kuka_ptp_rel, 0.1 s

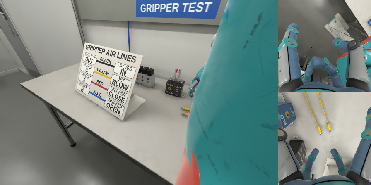R joints 38 113 -113 126 33 -16 14, 122 -539 123, 12 0 -99, 68 73 8, 111, tips 0 -95 108, 95 0 109, 0 30 123, -30 0 123. L joints 113 32 -58 73 -69 115 -16, 414 47 606, 0 0 -100, 0 -100 0, 50, tips 0 32 123, 73 0 123, 0 -32 123, 17 0 79. Torso joints 659. Base. Head -57 35. Camera 123 -74 410, 44 -69 -58, -84 -54 0

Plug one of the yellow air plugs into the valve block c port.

R: PTP_REL {A1 -0.27, A2 -2.02, A3 -0.87, A4 -1.27, A5 -4.65, A6 0.37, A7 3.41}
R: GRIP(112.1)
L: PTP_REL {A1 0.03, A2 -0.12, A3 -0.05, A4 -0.20, A5 -0.06, A6 0.01, A7 -0.10}
L: GRIP(49.4)
